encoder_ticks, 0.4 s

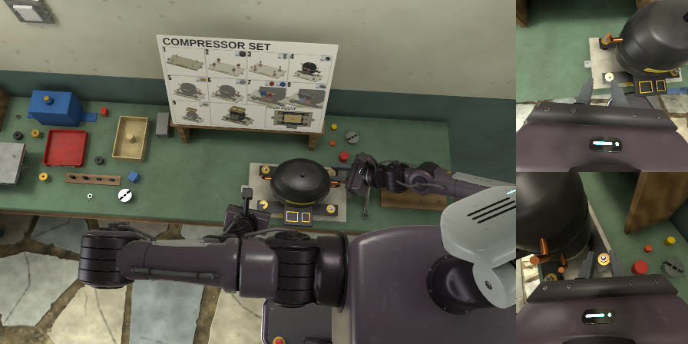R joints 43 28 -96 82 -10 -6 -134, 428 72 58, 25 71 -66, 95 -32 1, 27. L joints 21 90 -98 127 25 -29 -113, 291 305 130, 56 -10 -82, -17 -98 0, 32. Torso joints 940. Base. Camera -15 275 1339, 32 2 -95, 5 -100 0
2538,2370,952,2979,1939,1982,525,27,2288,3068,932,3497,2330,1718,763,32,940,0,0,2048

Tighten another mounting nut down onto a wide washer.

2577,2354,936,2940,1884,2060,500,21,2289,3068,933,3495,2326,1718,765,32,940,0,0,2048
